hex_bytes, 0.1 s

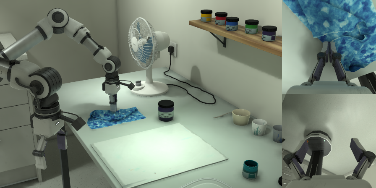R -250 567 953, 0 100 0, -33 -1 -94, 96. L -143 777 1758, 0 100 0, -29 0 -96, 1. Camera 806, -1 37 93, 100 2 0

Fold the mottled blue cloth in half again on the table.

8008008008008008000007ED8897877FD7FC81DFF1
